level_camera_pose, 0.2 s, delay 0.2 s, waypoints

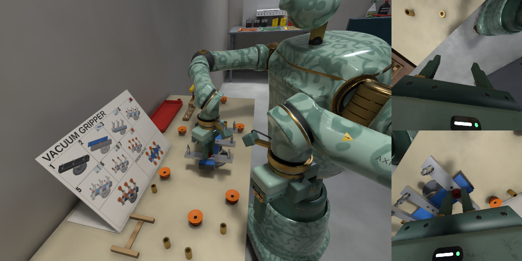R 11 469 558, -4 100 3, -68 0 -74, 20. L 140 384 268, 0 100 1, 93 0 38, 74. Base. Camera 566, -4 55 83, 100 7 0
R503617390496600503432500426020 L535596317500600501593500538074 B500500500

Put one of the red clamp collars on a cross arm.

R503618390496600503432500426048 B500500501
